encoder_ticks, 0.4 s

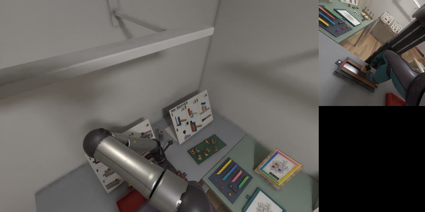R joints -33 83 -41 109 41 58 129, 265 -89 103, -17 -5 -98, -95 -24 18, 12, tips 15 29 124, 16 67 125, 7 45 63, -10 42 56, -22 42 51. Torso joints 890. Base. Camera 17 119 980, 65 -32 -69, -44 -90 0
1672,2991,1579,3284,2516,2712,3521,12,15,29,124,16,67,125,7,45,63,-10,42,56,-22,42,51,890,0,0,2048

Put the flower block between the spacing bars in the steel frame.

1603,3025,1662,3253,2562,2741,3627,0,16,42,120,17,54,121,7,44,64,-11,42,56,-21,41,52,890,0,0,2048
